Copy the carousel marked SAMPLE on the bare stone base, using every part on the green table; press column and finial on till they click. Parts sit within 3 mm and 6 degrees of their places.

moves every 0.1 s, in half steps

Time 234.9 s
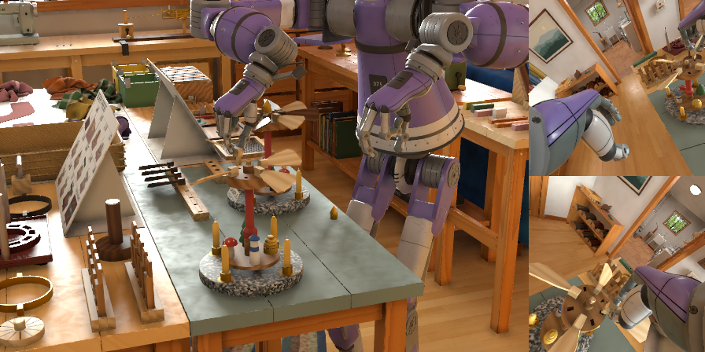C519 R484612615494600503420497440000t515536623i516557625m507545564r490542556e467555693 L551597562498600500588502548044t515483624i523424625m507424625r490460566e642557602

R498504499496504500500
R498508499
R500508500500502500500
R500508500
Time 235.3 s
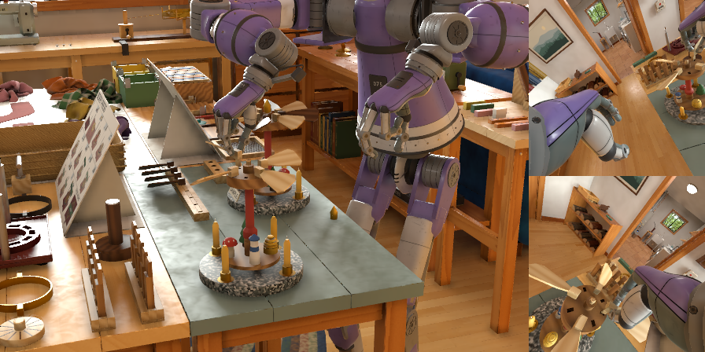C519 R484613614494600501419496442000t515536623i516557625m507545564r490542556e467556693 L551597562498600500588502548044t515483624i523424625m507424625r490460566e642557602

R500506500
R500506500
R500506500
R500508500
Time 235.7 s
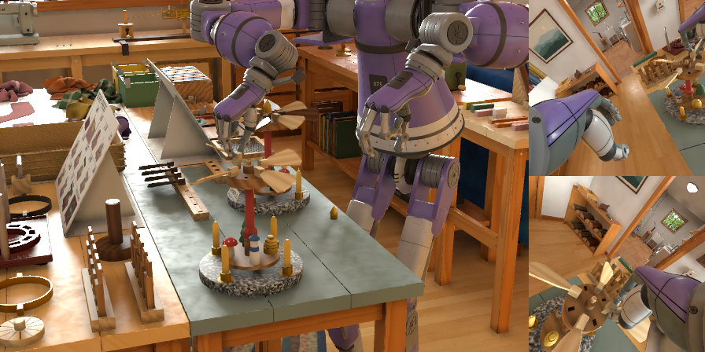C519 R484614614494600501419496442000t515536623i516557624m507545564r490542556e467557693 L551597562498600500588502548044t515483624i523424625m507424625r490460566e642557602

R500510500
R500498500
hold
hold
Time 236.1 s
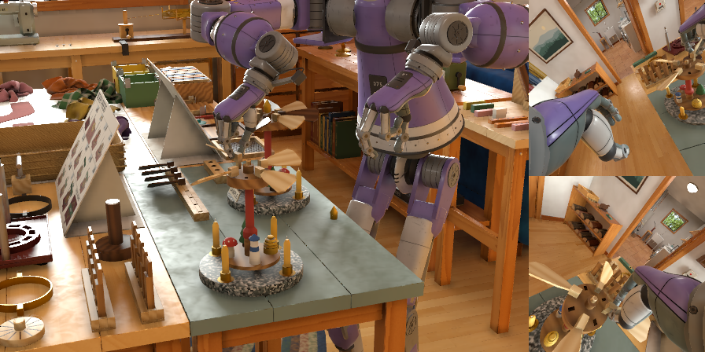C519 R484614614494600501419496442000t515536623i516557625m507545564r490542556e467557693 L551597562498600500588502548044t515483624i523424625m507424625r490460566e642557602

hold
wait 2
R500492500
R500484500
hold
